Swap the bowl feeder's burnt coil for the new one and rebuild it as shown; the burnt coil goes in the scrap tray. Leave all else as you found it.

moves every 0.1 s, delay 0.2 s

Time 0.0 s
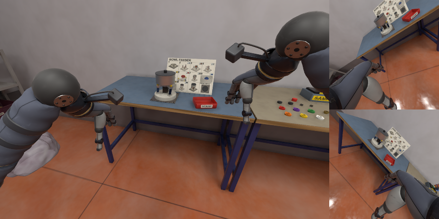C529 R555550341500600500500500600096t515488623i521606624m504606625r487607622l472604602e615549290 L454572339500600500500500400096t515512623i521394624m504394625r487393622l472396602e394574296 E500529

hold
R500498500 L500498500
R500495500e500495500 L500495500e500495500
R500490500e500490500 L500490500e500490500
R500486499e500485500 L500486500e500485499
R500482499e500481500 L500481499e500481500
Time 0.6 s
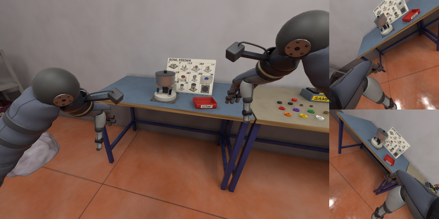C529 R555550341500600500500500600096t515488623i521606624m504606625r487607622l472604602e614550290 L454572339500600500500500400096t515512623i521394624m504394625r487393622l472396602e394575296 E500529

R500477500e499478500 L500477499e500478501
R500476500e498479501 L500477500e501479502
R499479500e498481501 L500479500e502481501
R500480500e499480501 L500479500e501481501
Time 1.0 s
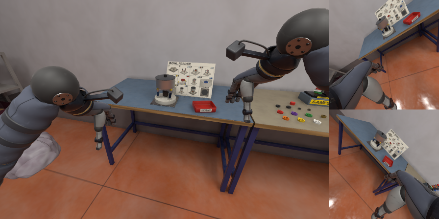C529 R555548341500600500500500600096t515488623i521606624m504606625r487607622l472604602e614549290 L454570339500600500500500400096t515512623i521394624m504394625r487393622l472396602e394574296 E500529

R500481500e500481500 L500481500e500481500
R501482500e501482500 L500483500e499482499
R500481500e501481500 L500481499e499481499
R500478500e500478500 L500477500e500478500
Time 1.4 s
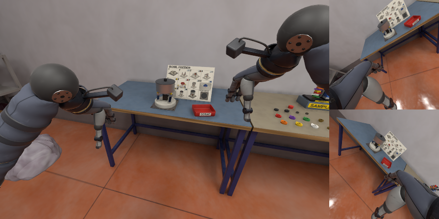C529 R555549341500600500500500600096t515488623i521606624m504606625r487607622l472604602e614548290 L454570339500600500500500400096t515512623i521394624m504394625r487393622l472396602e394573296 E500529

R500477499e500477500 L500477500e500477500
R500477499e500477500 L500478500e500478500
R500477500e500478500 L500478499e500478500
R500479500e500479500 L500479500e500479500
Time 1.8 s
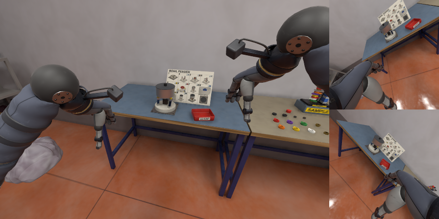C529 R555549341500600500500500600096t515488623i521606624m504606625r487607622l472604602e614548290 L454570339500600500500500400096t515512623i521394624m504394625r487393622l472396602e394573296 E500529

R500480500e500480500 L500479500e500479500
R500479500e500479500 L500479500e500479500
R500479500e500479500 L500479500e500479500
R500479499e500479500 L500479500e500480500
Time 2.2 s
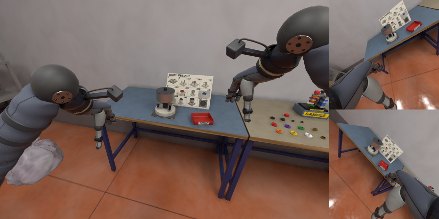C529 R555549341500600500500500600096t515488623i521606624m504606625r487607622l472604602e614550290 L454570339500600500500500400096t515512623i521394624m504394625r487393622l472396602e394574296 E500529

R500479500e500479500 L500479499e500479500
R500480500e500479500 L500480499e500479500
R500480500e500480500 L500480500e500480500
R500480500e500480500 L500480500e500480500
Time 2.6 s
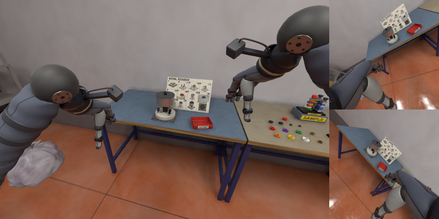C529 R555549341500600500500500600096t515488623i521606624m504606625r487607622l472604602e614549290 L454570338500600500500500400096t515512623i521394624m504394625r487393622l472396602e394574296 E500529

R500481500e500480500 L500481500e500480500
R500481499e500481500 L500481500e500481500
R500482499e501482499 L500483500e499482499
R500487500e502484499 L500487500e498485498
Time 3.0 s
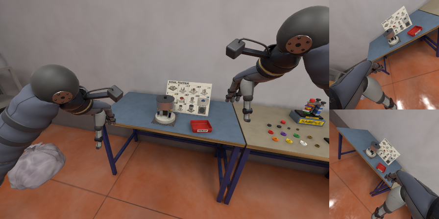C529 R555549341500600500500500600096t515488623i521606624m504606625r487607622l472604602e614549290 L454570339500600500500500400096t515512623i521394624m504394625r487393622l472396602e394574296 E500529

R500492500e502490499 L500492500e499490498
L500496500
hold
hold
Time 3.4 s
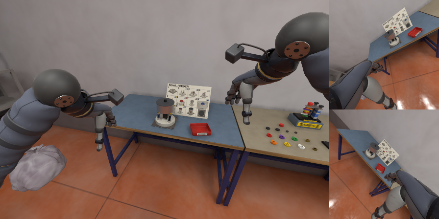C529 R555551341500600500500500600096t515488623i521606624m504606625r487607622l472604602e615550290 L454572339500600500500500400096t515512623i521394624m504394625r487393622l472396602e394575296 E500529

hold
hold
hold
B506500506
B517500517
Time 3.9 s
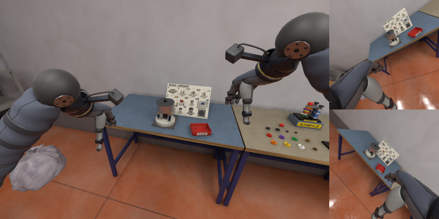C529 R555551341500600500500500600096t515488623i521606624m504606625r487607622l472604602e615550290 L454572339500600500500500400096t515512623i521394624m504394625r487393622l472396602e394575296 E500529

B529501529
L497503506 B539501540
R497502508 B548502548
R497501504 B556503555
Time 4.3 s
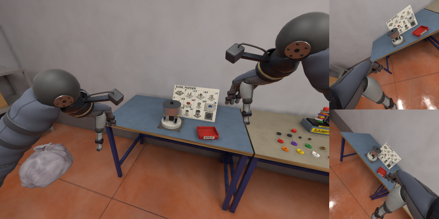C529 R555550341500600501500499600096t515488623i521606624m504606625r487607622l472604602e614550291 L453572339500600500500500400096t515512623i521394624m504394625r487393622l472396602e393575296 E500529

B561503560
R498499500 B563503561
B562504562
B560504561
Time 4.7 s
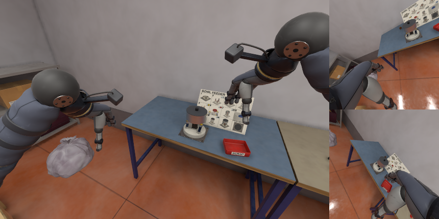C529 R555551341500600500500500600096t515488623i521606624m504606625r487607622l472604602e614549290 L453572338500600500500500400096t515512623i521394624m504394625r487393622l472396602e393575295 E500529

B556503555
B550502547
B541502539
B530501530
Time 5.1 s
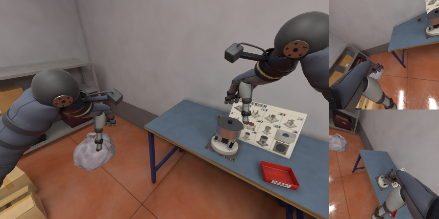C529 R555551341500600500500500600096t515488623i521606624m504606625r487607622l472604602e616549285 L453572338500600500500500400096t515512623i521394624m504394625r487393622l472396602e395574294 E500529

B518501518
R502498494 L502497495 B508501506
B506501496
B512500487
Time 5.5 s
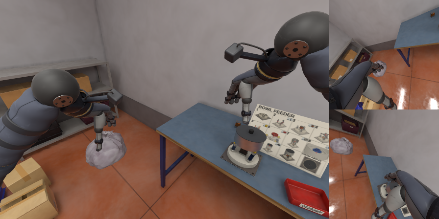C529 R555551341501600500500500600096t515488623i521606624m504606625r487607622l472604602e615549289 L454572338500600500500500400096t515512623i521394624m504394625r487393622l472396602e394574294 E500529

B521500478
R501503507 L501503507 B530500469
R501503507 B538499461
B545498453
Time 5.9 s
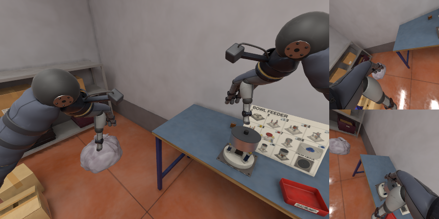C529 R555550341500600501500499600096t515488623i521606624m504606625r487607622l472604602e615550291 L454572339500600500500500400096t515512623i521394624m504394625r487393622l472396602e394575297 E500529

B551498448
L503499499 B556497443
B561497438
R501501502 B565496436
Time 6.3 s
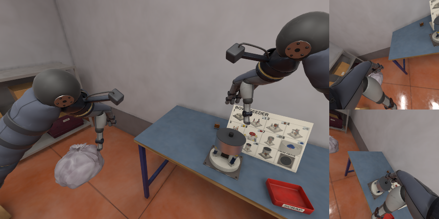C529 R555550341500600500500500600096t515488623i521606624m504606625r487607622l472604602e615550290 L454572339500600500500500400096t515512623i521394624m504394625r487393622l472396602e394575296 E500529

B567496434
R502501501 B568496433
B568495433
B566495434
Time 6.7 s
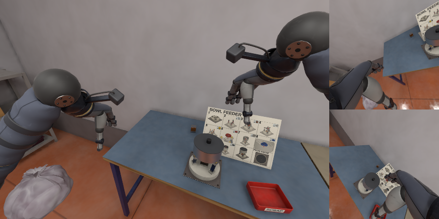C529 R555551341500600500500500600096t515488623i521606624m504606625r487607622l472604602e615549289 L454572339500600500500500400096t515512623i521394624m504394625r487393622l472396602e395574295 E500529

L502499499 B564496438
B560496443
B556496446
B550497453
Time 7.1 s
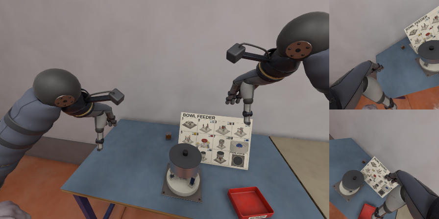C529 R555551341500600500500500600096t515488623i521606624m504606625r487607622l472604602e613550288 L454572339500600500500500400096t515512623i521394624m504394625r487393622l472396602e393574290 E500529

B544498460
B536498466
R499498497 B529498472
R499498497 B520499482
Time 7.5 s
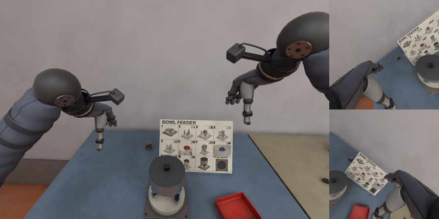C529 R555551341500600500500500600096t515488623i521606624m504606625r487607622l472604602e615549289 L454572338500600500500500400096t515512623i521394624m504394625r487393622l472396602e394574295 E500529

R498498498 L498498497 B511499492
hold
hold
L499499497
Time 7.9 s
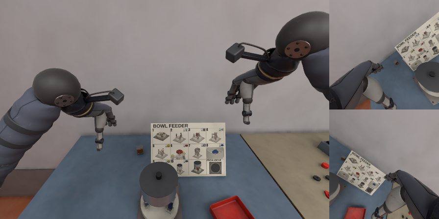C529 R555551341500600500500500600096t515488623i521606624m504606625r487607622l472604602e614549289 L454572338500600500500500400096t515512623i521394624m504394625r487393622l472396602e394574295 E500529

R501500499 L501500499
hold
hold
hold
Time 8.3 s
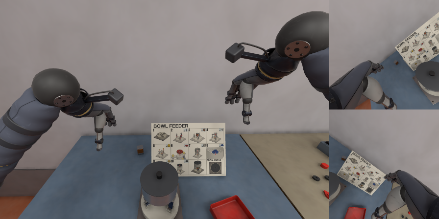C529 R555551341500600500500500600096t515488623i521606624m504606625r487607622l472604602e614549290 L454572338500600500500500400096t515512623i521394624m504394625r487393622l472396602e394574295 E500529

hold
hold
hold
B500500500 E500506
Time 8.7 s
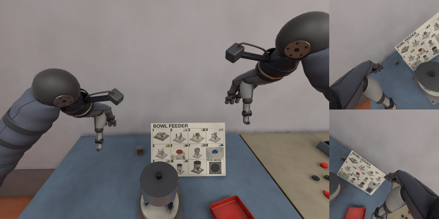C529 R555550341500600500500500600096t515488623i521606624m504606625r487607622l472604602e615549290 L454572339500600500500500400096t515512623i521394624m504394625r487393622l472396602e394574296 E500529

E500527
E499557
E499582
E499589
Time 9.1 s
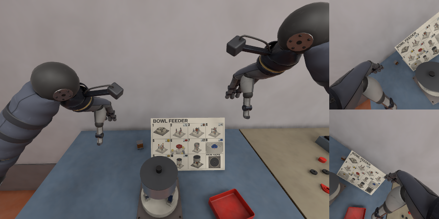C534 R555548342500600500500500600096t515488623i521606624m504606625r487607622l472604602e614547290 L454570339500600500500500400096t515512623i521394624m504394625r487393622l472396602e394572296 E500535

E499574
hold
hold
hold
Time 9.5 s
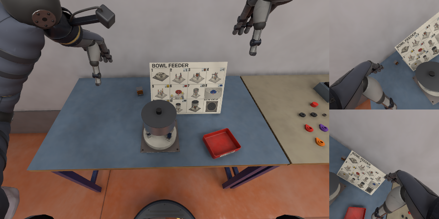C554 R554541346500600500500500600096t515488623i521606624m504606625r487607622l472604602e614540295 L453563343500600500500500400096t515512623i521394624m504394625r487393622l472396602e394565300 E500554

hold
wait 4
Li501500500r500505501
Lm501500500r500528499l501515506
Li502500500m502500500r501560478l505546502
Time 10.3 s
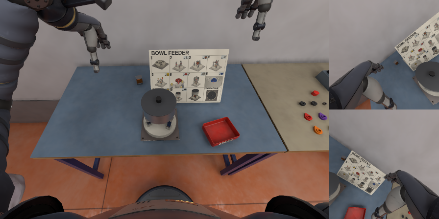C555 R554541346500600500500500600096t515488623i521606624m504606625r487607622l472604602e614540295 L453562343500600500500500400096t515512623i521394624m504394625r487393622l472396602e394565300 E500555

Lr502559452l507563478
Lr504535447l506548454
Ll503520458
Ll501502479
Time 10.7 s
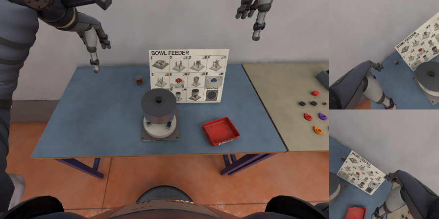C555 R554541346500600500500500600096t515488623i521606624m504606625r487607622l472604602e614540295 L453562343500600500500500400096t515512623i523394624m506394625r490458589l477453595e394565300 E500555

Lr500500498l500499493
Lr500500499l500499497
Ri501500500r500495501 Ll500499497
Rm501500500r500472499l501485506
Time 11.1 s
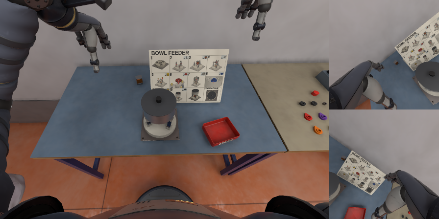C555 R554541346500600500500500600096t515488623i521606624m504606625r487607622l472604602e614540295 L453562343500600500500500400096t515512623i523394624m506394625r490460567l478461561e394565300 E500555

Ri502500500m502500500r501440477l505454502
Rr502441452l507437478 Ll501500500
Rr504465447l506452454
Rr503492467l504480458
